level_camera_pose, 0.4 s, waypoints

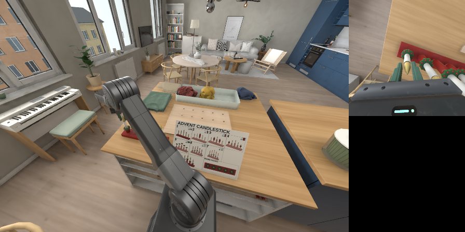R -383 581 654, 0 100 0, 99 0 15, 25. Base. Head 15 40. Camera 755, 0 65 76, 100 0 0
R404645413500600500599500515025 B500500500 E500500

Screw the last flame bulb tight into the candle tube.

R404645413500600500585500553018 E499500
